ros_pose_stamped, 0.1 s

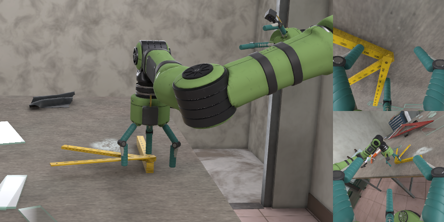R 442 -113 249, 27 96 -7, 96 -28 -8, 102. L 479 275 22, 1 -1 -100, -99 -14 0, 102. Camera -224 1176 381, 58 -79 -21, -80 -60 4
right_pose: {position: {x: 0.4420, y: -0.1127, z: 0.2494}, orientation: {x: -0.601, y: -0.417, z: -0.528, w: 0.432}}
right_gripper: {position: 0.1019}
left_pose: {position: {x: 0.4792, y: 0.2746, z: 0.0221}, orientation: {x: 0.756, y: -0.654, z: 0.005, w: 0.001}}
left_gripper: {position: 0.1020}

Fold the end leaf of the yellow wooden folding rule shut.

right_pose: {position: {x: 0.4425, y: -0.1125, z: 0.2494}, orientation: {x: -0.601, y: -0.417, z: -0.528, w: 0.432}}
left_pose: {position: {x: 0.4891, y: 0.2803, z: 0.0201}, orientation: {x: 0.684, y: -0.730, z: 0.001, w: 0.002}}
